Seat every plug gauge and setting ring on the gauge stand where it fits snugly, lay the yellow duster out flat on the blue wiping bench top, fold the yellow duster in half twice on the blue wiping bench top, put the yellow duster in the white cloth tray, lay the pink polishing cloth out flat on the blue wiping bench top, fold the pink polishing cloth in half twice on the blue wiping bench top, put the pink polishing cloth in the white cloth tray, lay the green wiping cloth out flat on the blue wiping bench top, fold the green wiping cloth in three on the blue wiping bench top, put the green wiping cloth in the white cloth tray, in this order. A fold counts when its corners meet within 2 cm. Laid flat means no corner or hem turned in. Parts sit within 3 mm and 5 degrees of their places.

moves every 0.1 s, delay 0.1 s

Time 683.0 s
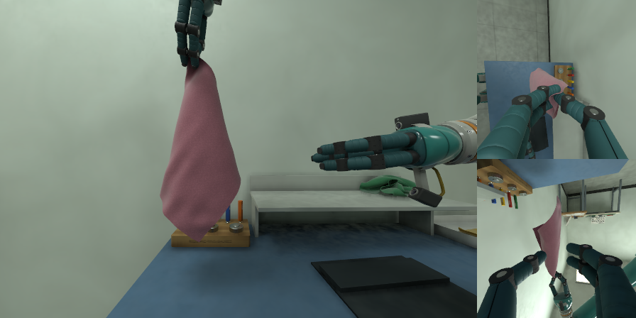C500 R534500314403512522478500403030t500476645i512523646m488523647e633498239 L475449331477592531504470595000t500504646i512498647m488494648e443411256 E500500

hold
hold
hold
hold
hold
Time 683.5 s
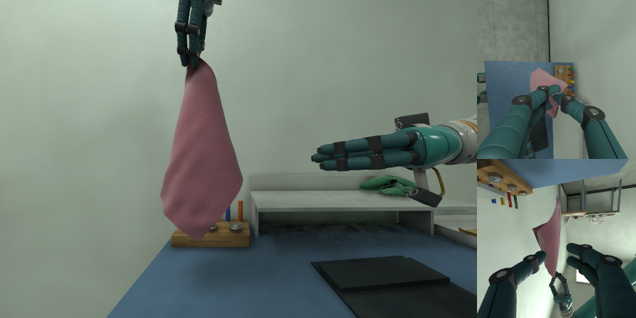C500 R534500314403512522478500403030t500476645i512523646m488523647e633498239 L475449331477592531504469595000t500504646i512498647m488494648e443411256 E500500

hold
hold
hold
hold
hold
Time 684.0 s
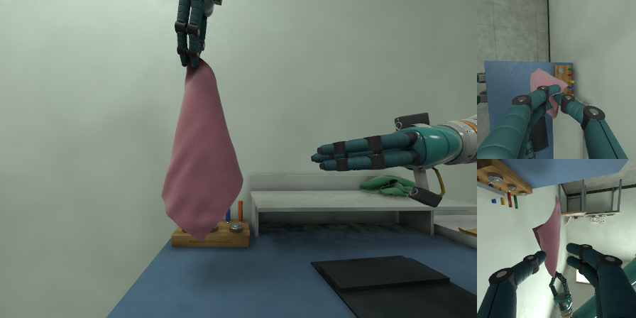C500 R534500314403512522478500403030t500476645i512523646m488523647e633498239 L475449331477592531504469595000t500504646i512498647m488494648e443411256 E500500

hold
hold
hold
hold
L500500500500501500500
L500500499500503500500
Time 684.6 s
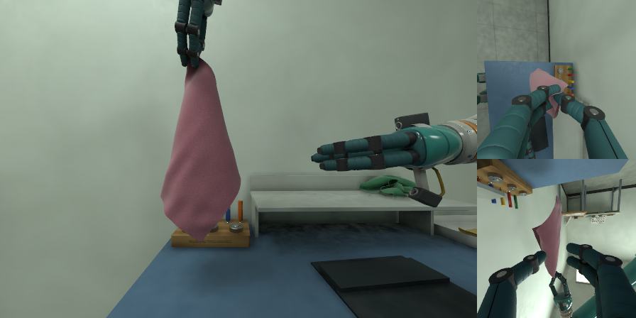C500 R534500314403512522478500403030t500476645i512523646m488523647e633498239 L475449331477592531504470595000t500504646i512498647m488494648e443411256 E500500

L500499499500507500500
L500499499500510500500
L500499499500511500500
L500499499500512500500
L501500498500513500500
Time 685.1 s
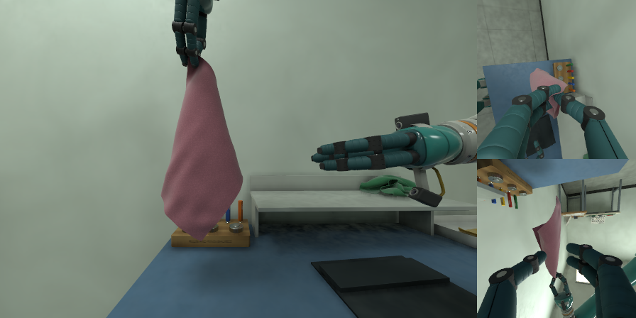C500 R534500314403512522478500403030t500476645i512523646m488523647e633498239 L475449331481592534517469594000t500504646i512498647m488494648e439410255 E500500

L501501498500513500500
L500500498500513500500
L500500499500513500500
L500500499500513500500
L500500499500512500500
